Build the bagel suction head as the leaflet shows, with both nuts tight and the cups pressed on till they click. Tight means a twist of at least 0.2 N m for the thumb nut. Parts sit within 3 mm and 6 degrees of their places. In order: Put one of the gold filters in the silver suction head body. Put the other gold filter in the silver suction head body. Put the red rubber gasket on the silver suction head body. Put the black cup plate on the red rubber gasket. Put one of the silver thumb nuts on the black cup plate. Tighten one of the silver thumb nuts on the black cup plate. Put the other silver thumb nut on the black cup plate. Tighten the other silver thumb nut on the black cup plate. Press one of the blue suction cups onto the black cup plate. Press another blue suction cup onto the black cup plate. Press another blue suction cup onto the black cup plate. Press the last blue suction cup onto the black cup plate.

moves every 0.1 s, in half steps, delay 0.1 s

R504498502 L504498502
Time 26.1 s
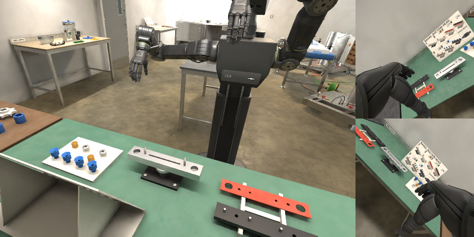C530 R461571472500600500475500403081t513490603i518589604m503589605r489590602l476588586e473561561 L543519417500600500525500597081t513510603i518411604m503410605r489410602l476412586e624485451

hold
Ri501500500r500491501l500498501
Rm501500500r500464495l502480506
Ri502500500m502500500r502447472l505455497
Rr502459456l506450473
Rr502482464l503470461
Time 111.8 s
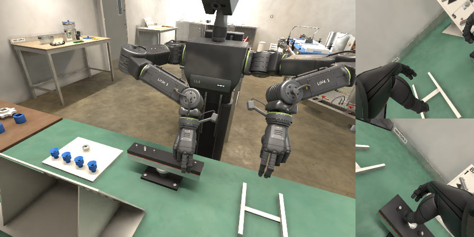C530 R512606365500600500481500402035t518518604i520565605m506566605r492534555l482533550e458543435 L564591352500600500532500595066t512500605i520422606m505421605r492466555l482467550e640533404

R483500495t493502500
R484500497t492499500
R484500502t493495501
R483502504t493492501
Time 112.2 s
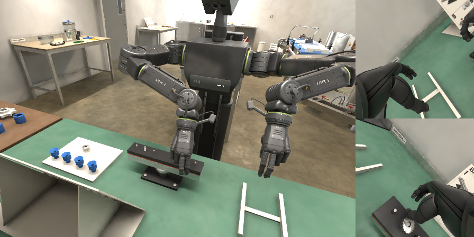C530 R510606363500600500481500402029t516524603i520565605m506566605r492534555l482533550e458544435 L563591352500600500532500595066t512500605i520422606m505421605r492466555l482467550e640533404

R483502508t493490501
R484502513t494488501
R487504516t495486501
R490502518t497484501
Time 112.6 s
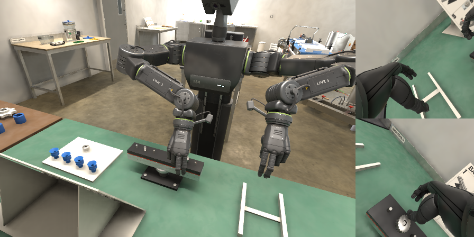C530 R508606363500600500481500402030t511523603i520565605m506566605r492534555l482533550e456544436 L563591352500600500532500595066t512500605i520422606m505421605r492466555l482467550e640533404

R494502519t499483501
R498502519t501483501
R503502519t504484501
R504500515t505492500
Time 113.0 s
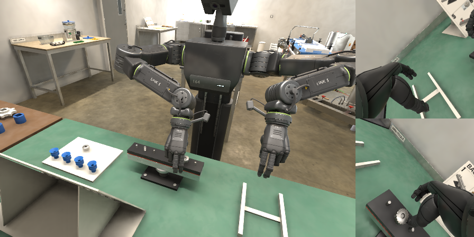C530 R506606365500600500481500402043t506510604i520565605m506566605r492534555l482533550e454544437 L563591352500600500532500595066t512500605i520422606m505421605r492466555l482467550e640533404

R505500513t505498500
R507500514t504503500
R510500511t502508500
R512498507t501509500
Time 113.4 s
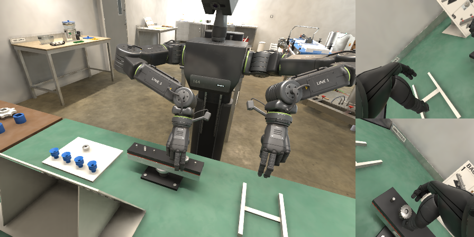C530 R507607368500600500481500402049t512504604i520565605m506566605r492534555l482533550e454544438 L563591352500600500532500595066t512500605i520422606m505421605r492466555l482467550e640533404

R515498504t501508500
R514498502t502508500e515494491
R514498497t504508500
R511498494t504509500
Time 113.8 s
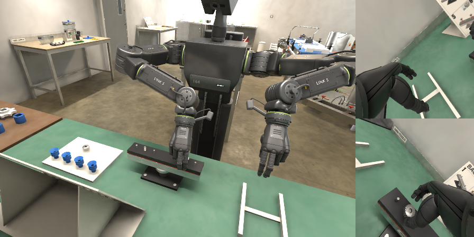C530 R509607369500600500481500402045t510509604i520565605m506566605r492534555l482533550e455543437 L563591352500600500532500595066t512500605i520422606m505421605r492466555l482467550e640533404

R510496491
R507496488t506511500
R504496485t508512500
R503498482t509515500
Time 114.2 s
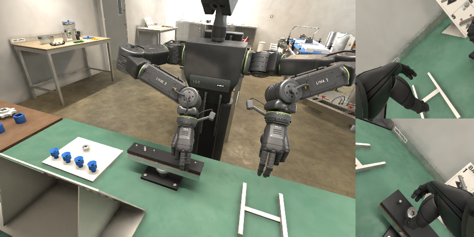C530 R511607368500600500482500402047t508507604i520565605m506566605r492534555l482533550e457543436 L563591352500600500532500595066t512500605i520422606m505421605r492466555l482467550e640533404

R500498480t510517499
R500500500500500500500t510521499
Rt510525498
Rt509527498
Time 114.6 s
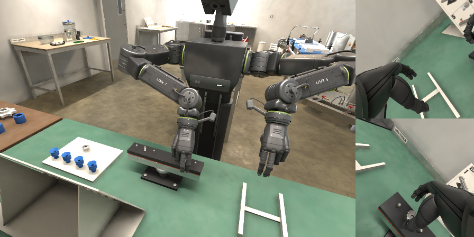C530 R511607366500600500482500402051t511502604i520565605m506566605r492534555l482533550e458543435 L563591352500600500532501595066t512500605i520422606m505421605r492466555l482467550e640533404

Rt508525497
Rt504523496
hold
Rt496507498
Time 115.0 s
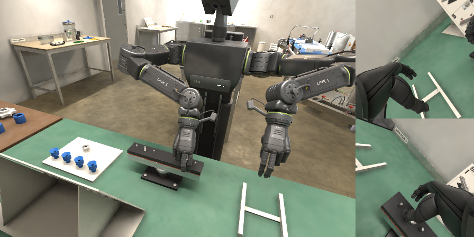C530 R512607366500600501482501402030t522523603i520565605m506566605r492534555l482533550e458543435 L564591352500600500532500595066t512500605i520422606m505421605r492466555l482467550e640533404

R496488505500494500500t495498501
R497476507500486500500t493493502
R494468513500476500500t491489503
R493470521498466499500t490486503
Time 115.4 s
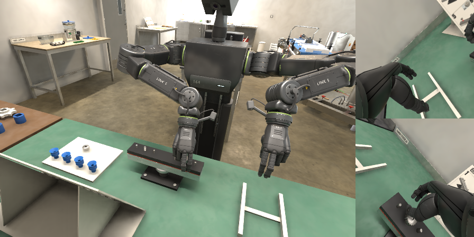C530 R512605366500600501485501401023t520530601i520565605m506566605r492534555l482533550e457543436 L563591352500600500532500595066t512500605i520422606m505421605r492466555l482467550e640533404

R491486527498458499500t490484502
R492506525498454499500t498491501e469502522
R495522517500460500500t501496500
R499530508500470500500t502499500
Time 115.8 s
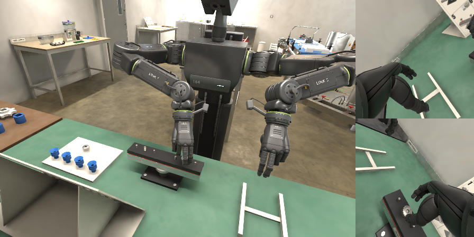C530 R510603370500600500508500400039t510514604i520565605m506566605r492534555l482533550e451541440 L563591352500600500532500595066t512500605i520422606m505421605r492466555l482467550e640533404

R500526504500482500500
hold
R498504504
hold
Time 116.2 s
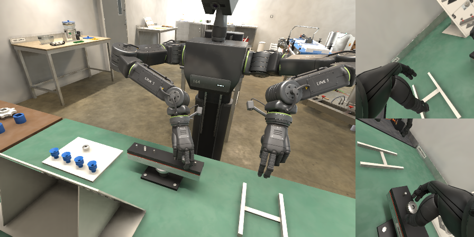C530 R510607371500600500523500403040t512513604i520565605m506566605r492534555l482533550e449543441 L563591352500600500532500595066t512500605i520422606m505421605r492466555l482467550e640533404

hold
hold
R499498506
R500498511
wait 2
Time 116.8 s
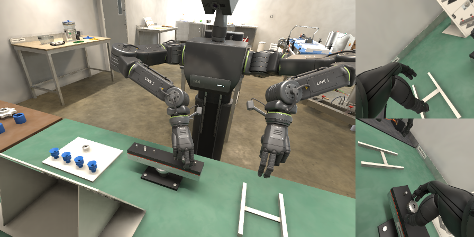C530 R510607371500600500523500403040t512513604i520565605m506566605r492534555l482533550e449544441 L563591352500600500532500595066t512500605i520422606m505421605r492466555l482467550e640533404

R498498504
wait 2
Rt501505500i500494500m500494500
R498498504t501511500i500489500m500488500
Rt500512500i500488500m500488500
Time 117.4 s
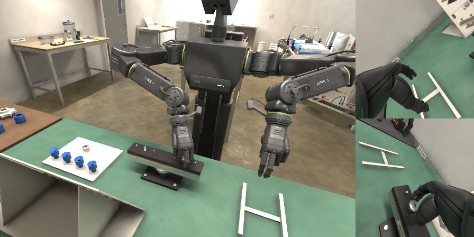C530 R510607372500600500523500403034t512516604i520562605m506562606r492534555l482533550e448543441 L563591352500600500532500595066t512500605i520422606m505421605r492466555l482467550e640533404

Rt500504499i500498499m500498499
Rt501512496i499494498m499494497r500500498l500500499
R498498504t503524491i498489496m499489494l500500498
Rt503529488i498485495m499486494r500500497l501500498
Rl501501498
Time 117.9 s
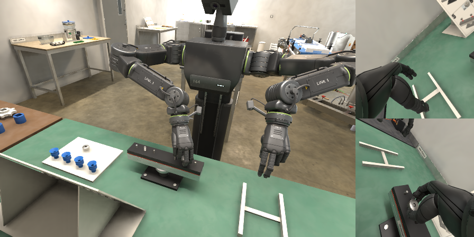C530 R510607372500600500523500403019t513524604i520556605m505556604r492534553l482533548e448543442 L563591352500600500532500595066t512500605i520422606m505421605r492466555l482467550e640533404

Rt503528488i498484495m500485494r500500498l501501498
R499496502r500500498l500500498
R499494502r500500498l500500498
R499496502500498500500t503529487r500500498l500500498
hold
Rr500501498l500500498
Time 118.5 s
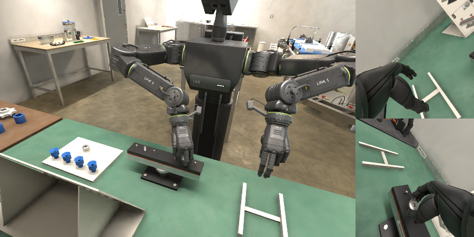C530 R510607372500600500523500403018t513524604i521555605m506555605r492534550l482534545e448543442 L563591352500600500532500595066t512500605i520422606m505421605r492466555l482467550e640533404

hold
hold
R499496502500508500500
R498496504500524500500r499501499l500501500
R498496504498536499500
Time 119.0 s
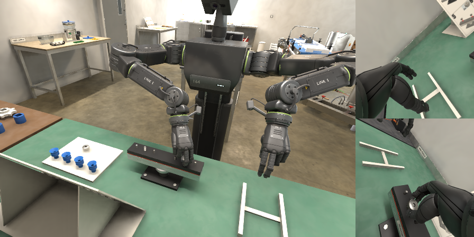C530 R510607372500600500522500402018t513524604i521555605m506555605r492535548l482534543e448543442 L563591352500600500532500595066t512500605i520422606m505421605r492466555l482467550e640533404

R498496504498544499500
R497496503500544500500e522498483
R497496503500546500500t507529487r500501499e525496482
R497496503500542500500e525496482
